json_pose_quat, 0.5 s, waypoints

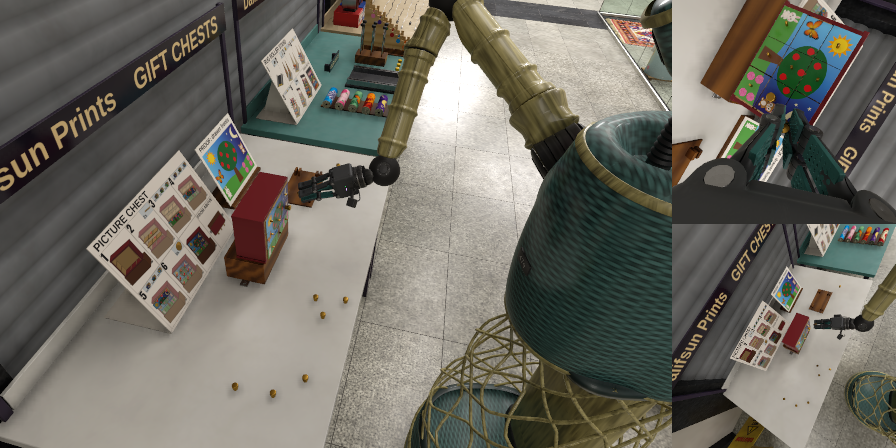R 672 -374 205, 94 3 -35, 34 19 92, 9. Base. Camera 621 647 987, -3 -75 -66, -100 0 5
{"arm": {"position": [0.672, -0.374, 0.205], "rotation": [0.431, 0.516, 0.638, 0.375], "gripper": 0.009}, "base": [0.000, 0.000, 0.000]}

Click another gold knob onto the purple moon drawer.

{"arm": {"position": [0.673, -0.351, 0.203], "rotation": [0.522, 0.553, 0.491, 0.426], "gripper": 0.000}}
